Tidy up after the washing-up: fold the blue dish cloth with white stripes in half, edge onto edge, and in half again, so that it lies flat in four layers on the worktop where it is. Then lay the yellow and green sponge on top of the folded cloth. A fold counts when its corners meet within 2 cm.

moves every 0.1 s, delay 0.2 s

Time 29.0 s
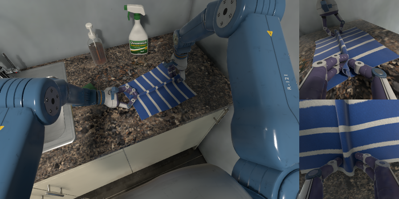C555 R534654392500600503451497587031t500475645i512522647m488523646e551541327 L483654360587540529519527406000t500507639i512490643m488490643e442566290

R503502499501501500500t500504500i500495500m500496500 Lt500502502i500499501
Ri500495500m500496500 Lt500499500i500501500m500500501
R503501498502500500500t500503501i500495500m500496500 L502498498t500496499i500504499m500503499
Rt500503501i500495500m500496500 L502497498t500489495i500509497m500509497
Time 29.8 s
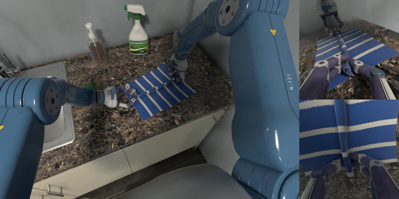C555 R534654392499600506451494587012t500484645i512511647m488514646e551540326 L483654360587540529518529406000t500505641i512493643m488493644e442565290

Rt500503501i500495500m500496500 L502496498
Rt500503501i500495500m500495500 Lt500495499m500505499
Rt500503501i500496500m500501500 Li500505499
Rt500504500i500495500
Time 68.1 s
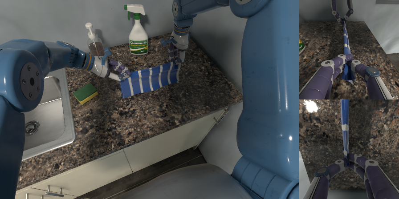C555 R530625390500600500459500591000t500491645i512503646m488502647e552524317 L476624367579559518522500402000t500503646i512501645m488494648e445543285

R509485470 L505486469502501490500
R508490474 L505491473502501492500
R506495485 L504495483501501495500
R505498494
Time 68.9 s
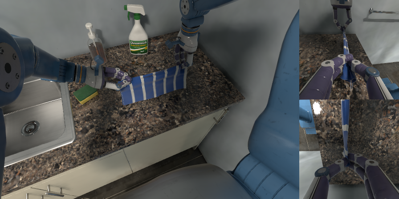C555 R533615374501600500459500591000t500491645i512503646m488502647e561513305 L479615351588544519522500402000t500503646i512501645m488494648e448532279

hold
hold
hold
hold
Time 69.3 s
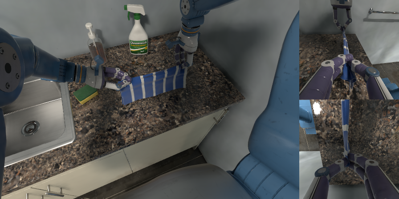C555 R533615374500600500459500591000t500491645i512503646m488502647e561513305 L479615351588544519521499402000t500503646i512501645m488494648e448532279

hold
hold
hold
hold
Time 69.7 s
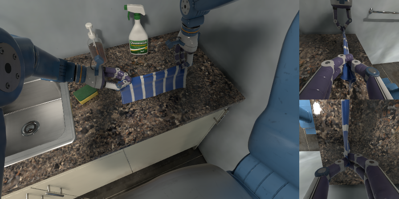C555 R533615374500600500459500591000t500491645i512503646m488502647e561513305 L479615351588544519521499402000t500503646i512501645m488494648e448532279

hold
hold
hold
hold
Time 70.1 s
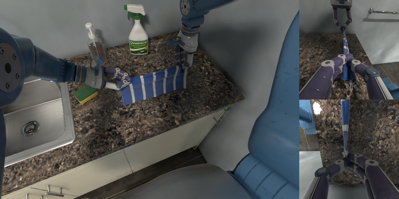C555 R533615374500600500459500591000t500491645i512503646m488502647e561513305 L479615351588544519521499402000t500503646i512501645m488494648e448532279

hold
hold
hold
hold
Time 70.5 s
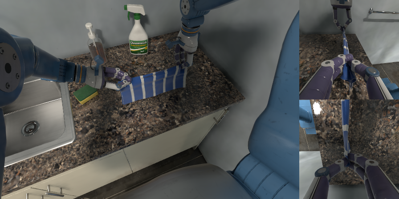C555 R533615374500600500459500591000t500491645i512503646m488502647e561513305 L479615351588544519521499402000t500503646i512501645m488494648e448532279

hold
hold
hold
hold
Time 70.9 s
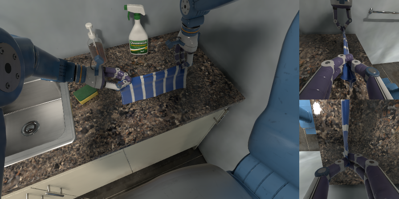C555 R533615374500600500459500591000t500491645i512503646m488502647e561513305 L479615351588544519521499402000t500503646i512501645m488494648e448532279

hold
hold
hold
hold
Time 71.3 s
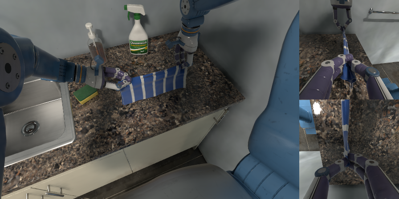C555 R533615374500600500459500591000t500491645i512503646m488502647e561513305 L479615351588544519521499402000t500503646i512501645m488494648e448532279

hold
hold
hold
hold
hold
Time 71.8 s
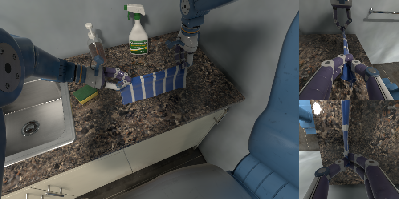C555 R533615374500600500459500591000t500491645i512503646m488502647e561513305 L479615351588544519521499402000t500503646i512501645m488494648e448532279

hold
R501496500 L499509500500501501500
R499495502 L498520504500501503500
R496500508 L495524511499500507500
R494507514 L494523516498500510500
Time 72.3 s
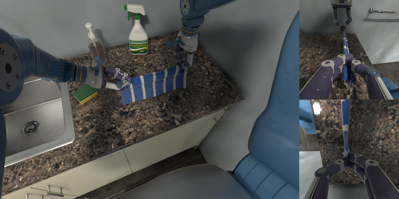C555 R533615374500600500459500591000t500491645i512503646m488502647e561513305 L479616351588544519521499402000t500503646i512501645m488494648e447533280

R494513517 L493522519498500512500
R494516518 L493522519498500512500
R494518518 L492521519498500512500
R494520519 L492521518498499511500
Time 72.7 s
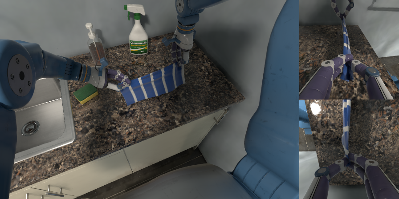C555 R530617380500600500459500591000t500491645i512503646m488502647e556516309 L476627358582555517520499402000t500503646i512501645m488494648e445540284

R494521519 L492521516498498511500
R494522520 L493521512497498510500
R495523520 L493521509497497509500
R495524519 L493520507497496509500
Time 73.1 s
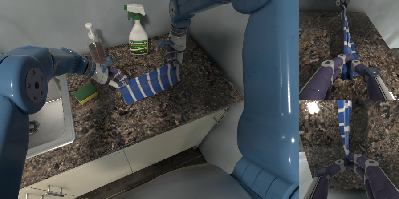C555 R527626388501600499459501591000t500491645i512503646m488502647e549524317 L473636367572568515521499402000t500503646i512501645m488494648e444550287

R496524519 L494518506497495508500
R496525517 L494516504497493507500
R496527514 L494516502497491505500
R496529511 L494515502498489503500
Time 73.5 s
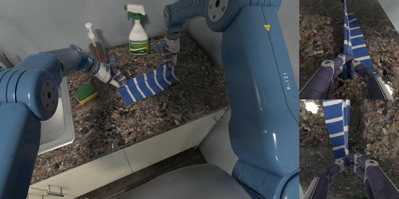C555 R523636397501600499459501591000t500491645i512503646m488502647e543536324 L470644374563577515526497404000t500503646i512501645m488494648e443560289

R497530509 L494513502498487502500
R497531506500500499500 L494511501499487501500
R499527501 L495509497500489500500
R501521495 L496507494500491500500
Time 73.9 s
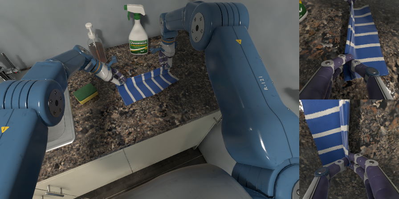C555 R520647404500600500459500591000t500491645i512503646m488502647e539551329 L467649381556580522541497409000t500503646i512501645m488494648e443568290

R504514487 L498503490500495500500
hold
hold
hold
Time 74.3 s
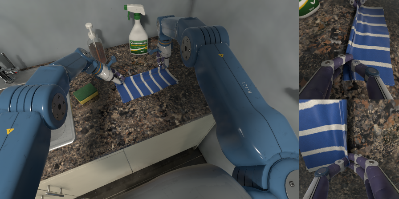C555 R518652411500600502460498591000t500491645i512503646m488502647e536564331 L465653385552580529552497415000t500503646i512501645m488494648e443571290

hold
R508511478497500499500t500527484i500478488m500477487 Lt500472481i500517490m500525486
R507510479t500515491i500490494m500490493 Lt500484489i500506495m500514492
R507510479498499499500t500492499i500514500m500514499 L501499484t500508498i500485501m500493498
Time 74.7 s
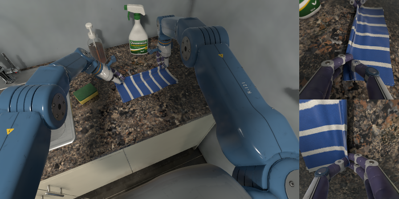C555 R518652411500600503459497591000t500491645i512503646m488502647e536564331 L465652386552580529552497415000t500503646i512501645m488494648e443571290

R507511479t500474501i500529501m500531500 L502498484t500522500i500476502m500480499
R507510480498500499500t500470501i500528500m500531500 L501498484t500523500m500476499
R505513478t500477501i500524500m500525500 Lt500524501i500478501m500479500
R504510479498500499500t500491500i500512500m500512500 L504502482t500513500i500487500m500489500
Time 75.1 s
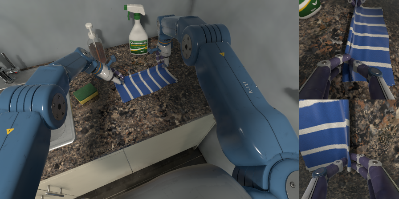C555 R518651413500600506459494591011t500484644i512513646m488512646e536563331 L465652386552580530552498415002t500510644i512491645m488488646e443571290

R504509478i500506500m500505500 L503501481t500506500m500496500
R503497477498500499500m500501500 L498495478499500499500
R503487473497499499500t500501500 L492487474500500499500
R501482470497493499500 L487480467502503496500
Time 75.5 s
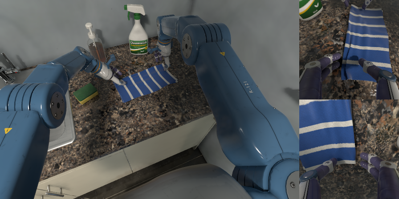C555 R517651414500600509459492591056t500463646i512535647m488536647e536562330 L464651386552580530552498415045t500532645i512471647m488469646e443569290

R500486468496487498500 L485480461504507494500
R498493469496483497500 L486486458506510491500
R498499473496481497500 L490494458507511489500
R498502477496481498500 L493499462507511489500
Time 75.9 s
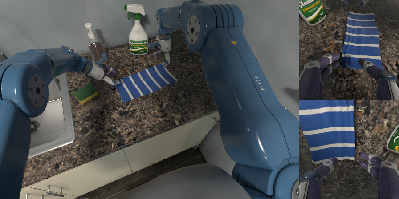C555 R515641411499599511451490586055t500463646i512536647m488536646e536548328 L458642379555576533549502413045t500532645i512470647m488469646e440553288

R499502479497482498500 L494498466509511489500
R499501479498482498500 L495496467510511489500
R498500481498482499500 L495496468510510490500
R497499482498481499500 L494497470510509491500
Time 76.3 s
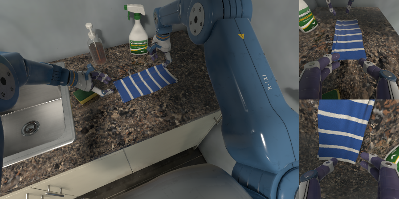C555 R513639404499600508429493570055t500463646i512536647m488536646e536542325 L454640364571563532537506407045t500532645i512470647m488469646e432546284

R497500484498481499500 L495498474509507491500
R497501484499481499500 L497498480507506493500
R497500485499482499500 L499498487505504496500
R497498485499482499500 L500498492502502498500
